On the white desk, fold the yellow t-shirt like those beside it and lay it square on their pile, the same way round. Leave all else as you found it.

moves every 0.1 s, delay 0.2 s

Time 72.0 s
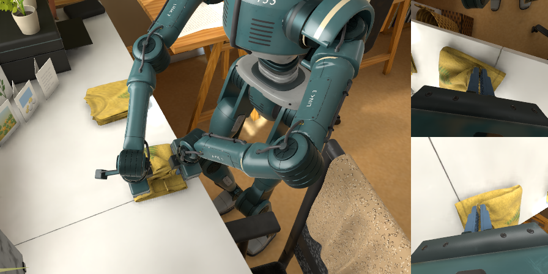C548 R449726404490593536464462585007e462646454 L477726417474592529537537415005e541637358

R500498499 L500498500
R500498499500500500509 L500497499500500500509
R501497499499500499500 L501497499499500500500
R500497499498500499510 L501497499498500499510
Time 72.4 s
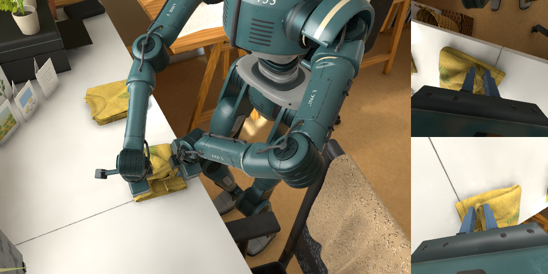C548 R449725404490593536464462585021e462646454 L477725417474592529537537415020e541637358

R500497498496500499500 L501497499497500498500
R501496498495500498509 L501496498496500498510
R501496498495500497500 L501496498495500498500
R501496498495500497508 L500496498495500498507
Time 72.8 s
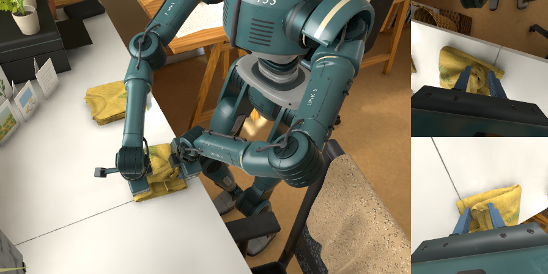C548 R450724404491594534463466586039e459646455 L478724417475593527538535414039e540636358

R501496499496500498500 L501496498495500498500
R501496499496500498500 L501496499495500498500
R501497499 L500497500
L500499500
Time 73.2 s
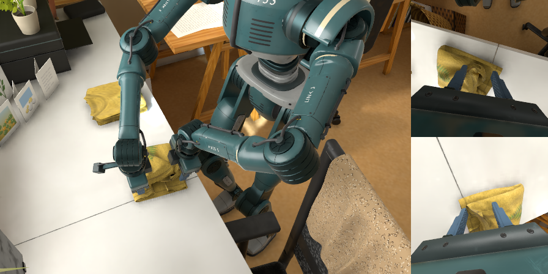C548 R450722403494596527462473589055e453645460 L478722416478596520539527412055e538634358

hold
hold
L500500500
hold
